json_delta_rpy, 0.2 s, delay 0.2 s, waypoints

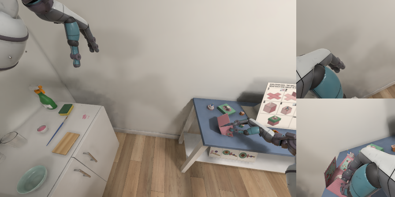R 588 -472 76, 12 82 -55, 99 -15 -1, 0, tips 22 49 152, 31 65 154, 7 65 154. L 601 290 495, 0 0 -100, -100 0 0, 119, tips 21 14 152, 30 -130 154, 6 -130 154. Base. Camera 189 7 666, 72 6 -69, 9 -100 0

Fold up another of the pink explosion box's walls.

{"right": {"position": {"x": 8.2, "y": 50.4, "z": 1.9}, "rotation": {"roll": -37.8, "pitch": 6.3, "yaw": -2.2}, "thumb": {"thumb_x": 2.7, "thumb_y": 16.0, "thumb_z": -6.0}, "index": {"index_x": -1.4, "index_y": -13.2, "index_z": -5.9}, "middle": {"middle_x": 0.2, "middle_y": -7.8, "middle_z": -4.0}}, "left": {"position": {"x": -0.6, "y": 0.5, "z": 0.7}, "rotation": {"roll": 0.0, "pitch": -0.1, "yaw": 0.0}}, "base": {"forward": 0.2, "left": -0.6, "turn_left": 0.0}}
